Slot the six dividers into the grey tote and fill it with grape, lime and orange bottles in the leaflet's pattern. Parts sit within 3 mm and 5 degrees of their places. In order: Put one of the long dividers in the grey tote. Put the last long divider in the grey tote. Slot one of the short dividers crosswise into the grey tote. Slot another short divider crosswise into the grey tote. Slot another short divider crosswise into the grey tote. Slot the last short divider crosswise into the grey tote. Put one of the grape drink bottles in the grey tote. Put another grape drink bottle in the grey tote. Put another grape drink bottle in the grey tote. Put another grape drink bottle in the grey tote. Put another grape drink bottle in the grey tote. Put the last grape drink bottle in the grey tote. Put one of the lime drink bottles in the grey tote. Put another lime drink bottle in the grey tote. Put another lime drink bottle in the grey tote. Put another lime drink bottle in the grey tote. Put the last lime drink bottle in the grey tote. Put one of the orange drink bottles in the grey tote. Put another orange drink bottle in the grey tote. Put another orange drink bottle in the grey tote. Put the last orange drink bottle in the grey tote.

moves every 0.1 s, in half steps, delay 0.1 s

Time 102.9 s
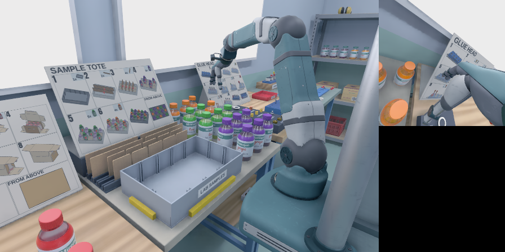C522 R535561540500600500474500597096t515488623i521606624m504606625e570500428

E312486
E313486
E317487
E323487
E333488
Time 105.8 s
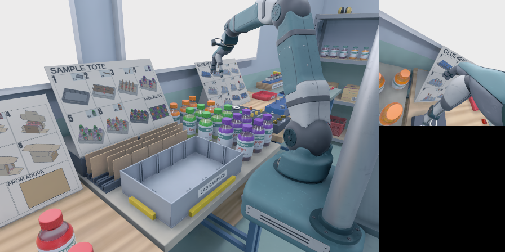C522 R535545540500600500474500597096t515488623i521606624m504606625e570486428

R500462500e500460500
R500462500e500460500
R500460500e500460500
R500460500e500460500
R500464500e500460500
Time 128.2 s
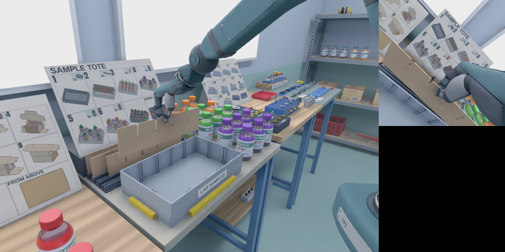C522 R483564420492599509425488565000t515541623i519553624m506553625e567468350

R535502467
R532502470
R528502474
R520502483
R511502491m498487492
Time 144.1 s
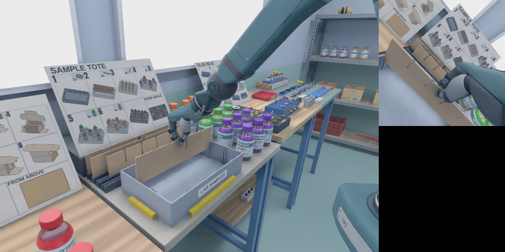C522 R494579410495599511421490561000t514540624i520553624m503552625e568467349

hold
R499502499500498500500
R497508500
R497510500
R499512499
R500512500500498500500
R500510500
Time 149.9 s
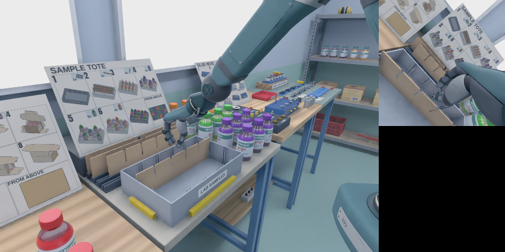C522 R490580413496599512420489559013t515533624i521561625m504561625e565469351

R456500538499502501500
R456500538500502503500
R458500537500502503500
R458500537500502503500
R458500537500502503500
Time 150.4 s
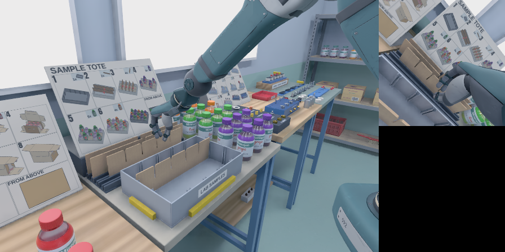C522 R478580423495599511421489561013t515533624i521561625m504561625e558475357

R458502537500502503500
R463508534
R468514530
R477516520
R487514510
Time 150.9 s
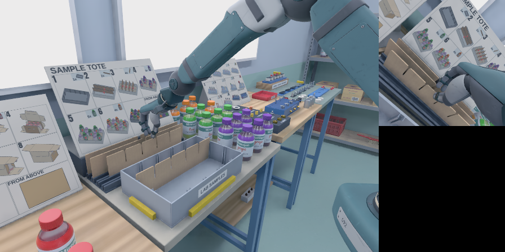C522 R468582432494599510422489561013t515533624i521561625m504561625e551483363

R496508504
R499502501
R500500500499502501500
hold
R500500500500500500500
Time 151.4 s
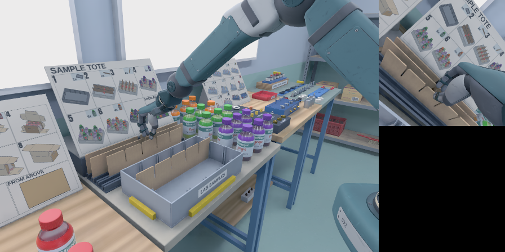C522 R467584433493599510423488562013t515533624i521561625m504561625e550485364

R500502500
R500506500
R499508501
R499510501
R499512501
R499512501
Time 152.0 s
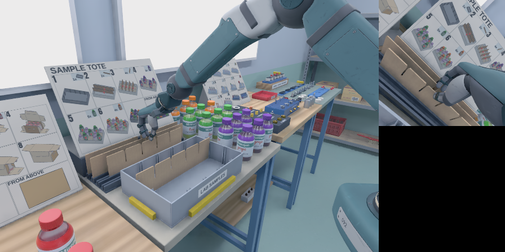C522 R466586433493599510422488562013t515533624i521561625m504561625e549486365

R500510500
R500510500
R500510500
R500510500
R503508497
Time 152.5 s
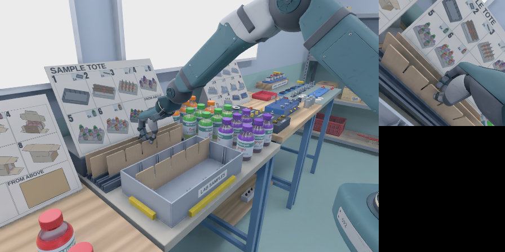C522 R466589433493599510422488562013t515533624i521561625m504561625e548488366

R503506497
R503504497
R503506497
R501510499
R501510499m500500501
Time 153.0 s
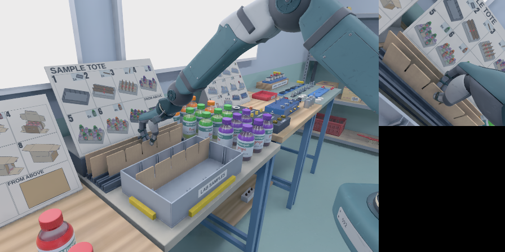C522 R467590433493599511422488562013t515533624i521561625m504561625e548488366

R500500500500500500500
Rm500499501
R499502501499500499500
hold
hold
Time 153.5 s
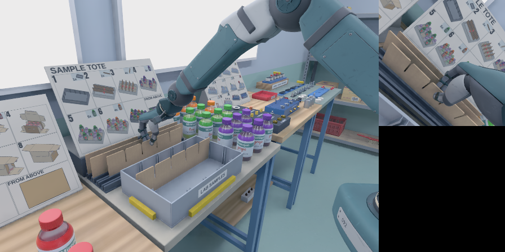C522 R467589433493599511422487562012t515533624i521561625m504561626e548488366

hold
R501502499
hold
R503502497m500500499
R503504497
R503504497
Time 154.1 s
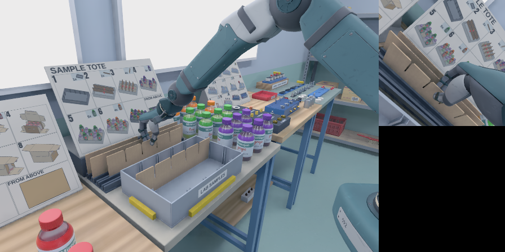C522 R467589432493599511422488562012t515533624i521561625m504560625e548487366

R503504497m500501500
R501506499
R501508499
R501510499
hold
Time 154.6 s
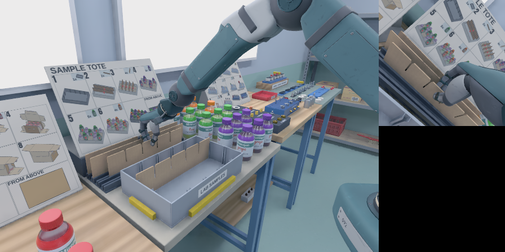C522 R468590432492599511422487562013t515533624i521561625m504561625e549487365

Rm500499501
hold
hold
R499510499t500504500i500496500m500495500
hold
Rt500504500i500496500m500494499
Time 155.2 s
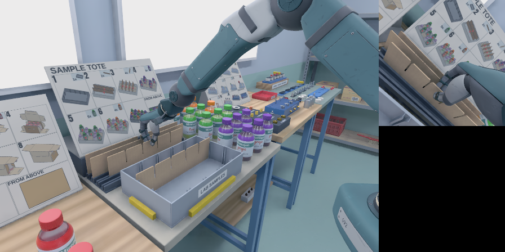C522 R468590432492599512422486562009t515535624i521559625m504559626e549487365

Rt500504500i500496500m500495500
Ri500496500m500495500
Rt500504500i500495500m500495500
Rt500504499i499497499m500498499
Rt502517493i499490495m500495497
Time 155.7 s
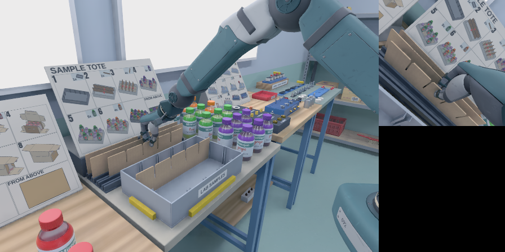C522 R468591432493599511422488562000t515538625i521554626m504553626e548488366

Rt504527487i498483492m501492495
Rt504529484i498481490m501491494
Rt504529485i500480490m501489494
R499498501t504528486
Rm500490495
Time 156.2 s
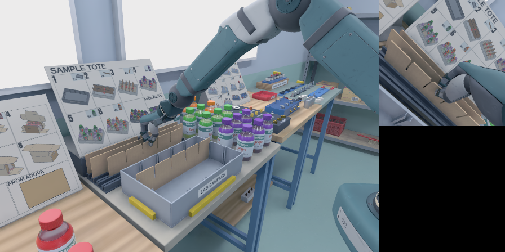C522 R467591432493599511422488562000t516541623i520553625m506553625e548488366

hold
hold
hold
R500496500
R500492500
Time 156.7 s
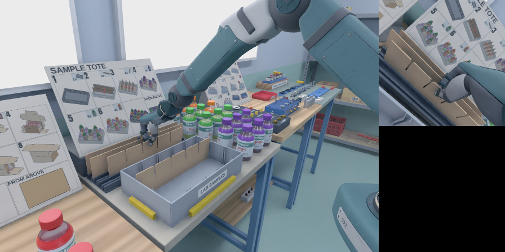C522 R467591432493599511422488562000t515541623i520553625m505553625e548488366

R500486500
R500482500
R500478500
R500474500
R500468500
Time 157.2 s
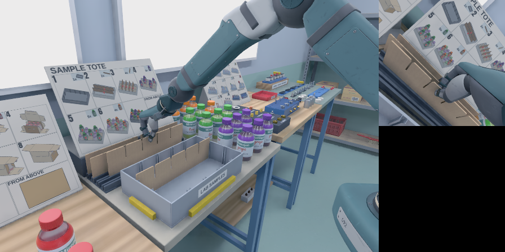C522 R467585432493599511422488562000t515541623i520553625m505553625e550485364

R500462500
R500456500
R500454500
R500452500
R500452500
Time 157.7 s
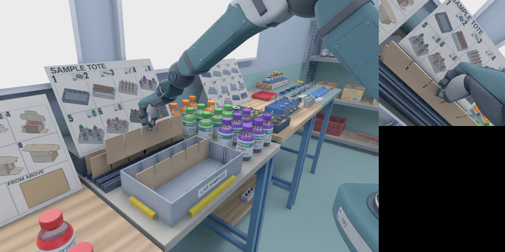C522 R467575432493599511422488562000t515541623i520553625m505553625e553482362

R501452499
R506454497
R517462486501498499500
R531474472
R539486463
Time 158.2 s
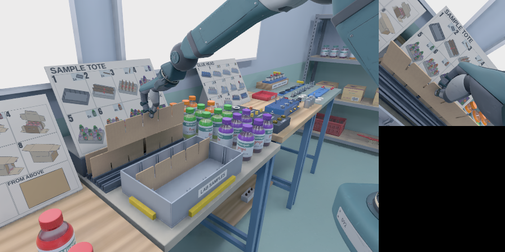C522 R470564430493599511422488561000t515541623i520553625m505553625e557476358

R545496460
R545500460
R545500460500498497500
R545500460
R545502460
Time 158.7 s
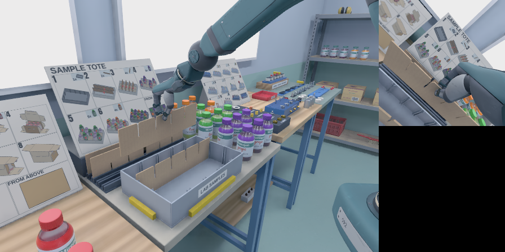C522 R482562419494599512421488560000t515541623i520553625m505553625e567468350

R545500460
R545500460
R545500460501498499500
R545500460
R544502462
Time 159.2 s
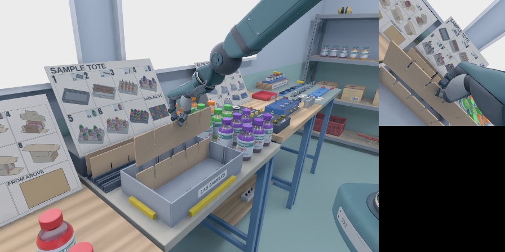C522 R495563408494599513421487560000t515541623i520553625m505553625e576463341

R541504464
R532512470
R525518477
R520522483
R516520487
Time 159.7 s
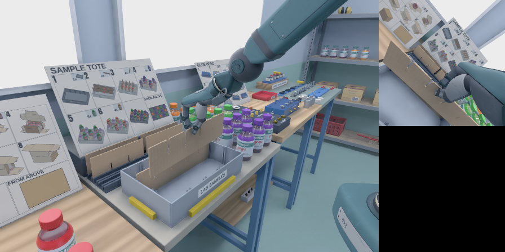C522 R504566400494599513421488560000t515541623i520553625m505553625e583460335

R510514490
R506508494
R503504497
hold
hold
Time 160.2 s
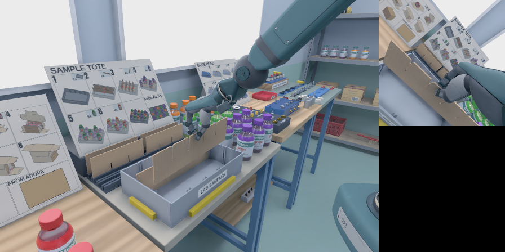C522 R507568399494599513421488560000t515541623i520553625m505553625e584460335

R500506500499500499500
R499510501
R499512501499500499500
R500512500
R500510500t502528486
R499510501499500499500
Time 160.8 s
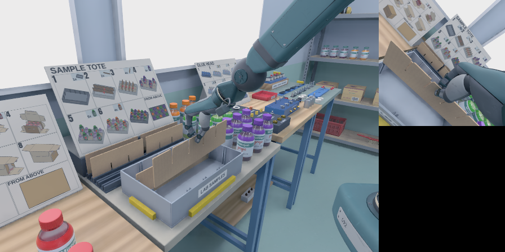C522 R506571399495599512420489560000t515541623i520553625m505553625e582461336

R501508501
R501508501
R500508500
R500508500
hold
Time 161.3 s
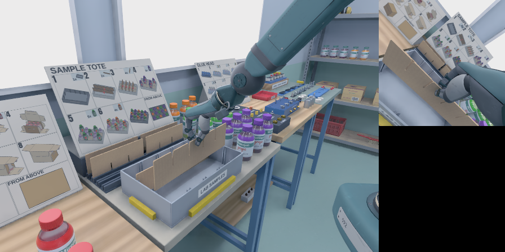C522 R506573399496599511420490560000t515541623i520553625m505553625e580461338

hold
R500496500
R500492500500502500500
R500494500499502501500
R499498499500504503500
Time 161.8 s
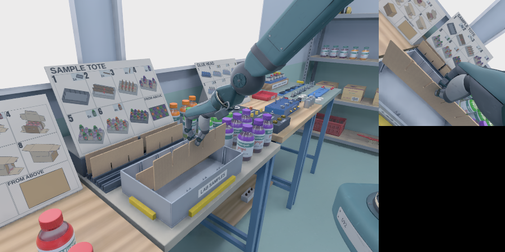C522 R506573399496599511421490560000t515541623i520553625m505553625e581461337

R499500499499504504500
R500500497
R500500497499502501500
hold
hold
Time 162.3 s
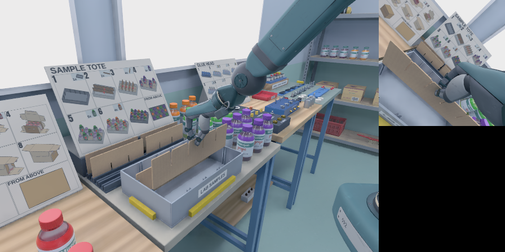C522 R506573398494599510423489562000t515541623i520553625m505553625e581461337

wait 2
R497500497
R499502496500498500500
R500506497
R500508500
R499508501
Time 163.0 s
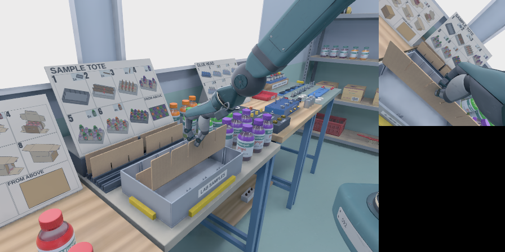C522 R506573398494599510422489562000t515541623i520553625m505553625e581461337

R501506501
R503504503500502500500
R506502506
R504500507500502500500
R504502504
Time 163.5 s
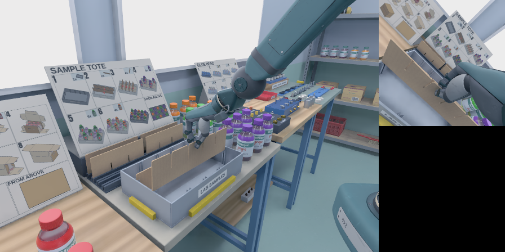C522 R506575398494599510423489563000t515541623i520553625m505553625e580461338

R503506503
R501508501
R500508500
R500510500
R499512499
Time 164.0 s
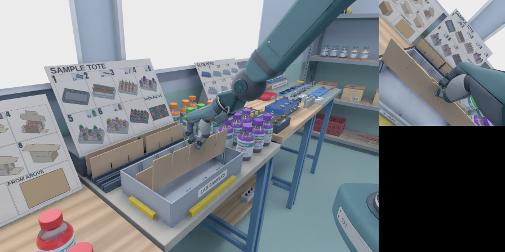C522 R507576399494599510423489563000t515541623i520553625m505553625e579462339

R499512499
R499512499
R500496500
hold
hold
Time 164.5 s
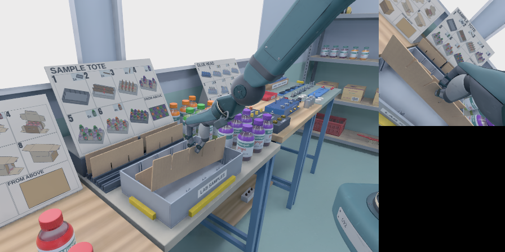C522 R507578399494599509423489563000t515541623i520553625m505553625e578462340

hold
hold
hold
R501496501501498499500
R501494501503496497500
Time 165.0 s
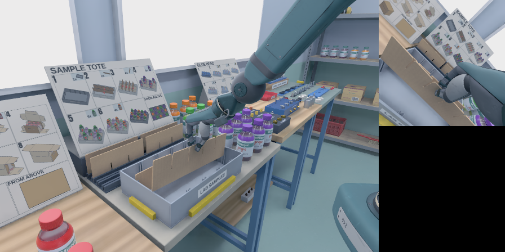C522 R507577399494599510423489563000t515541623i520553625m505553625e578462340

R501492501503496497500
R500492500503496497500
R500492500503494497500
R500492500503496497500
R499494504501498499500
